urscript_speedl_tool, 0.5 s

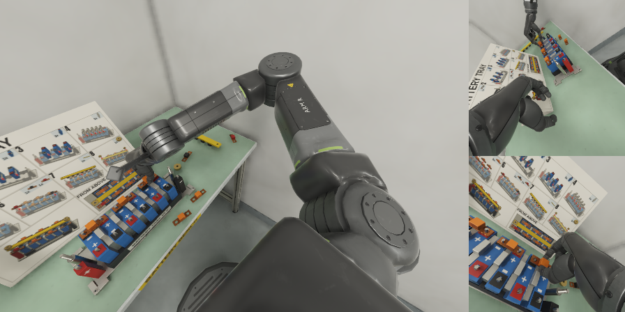R -259 423 281, -9 99 -5, -86 -5 50, 6, tips 16 31 124, 16 58 126, 7 45 63, -10 43 56, -22 42 51. L -492 378 -43, 0 100 0, -47 0 -88, 40, tips 15 -19 124, 24 -74 125, 6 -74 125, -10 -40 66, -21 -39 59. Base. Head -42 45. Camera 531, 3 74 67, 100 -5 0

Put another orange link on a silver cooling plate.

speedl(in_tool([-0.001, -0.002, 0.006, 0.00, 0.00, 0.00]), a=5) # right
rq_move(255) # right
set_thumb([0.000, 0.000, 0.000]) # right
set_index([0.000, 0.000, 0.000]) # right
set_middle([0.000, 0.000, 0.000]) # right
set_ring([0.000, 0.000, 0.000]) # right
set_little([0.000, 0.000, 0.000]) # right
speedl(in_tool([0.004, -0.010, -0.040, 0.00, 0.00, -0.04]), a=5) # left
rq_move(160) # left
set_thumb([0.001, -0.008, 0.000]) # left
set_index([0.000, 0.004, 0.000]) # left
set_middle([0.000, 0.004, 0.000]) # left
set_ring([0.000, 0.000, 0.000]) # left
set_little([0.000, 0.000, 0.000]) # left
set_base([0.000, 0.000, 0.000])
set_head([0.00, 0.00])
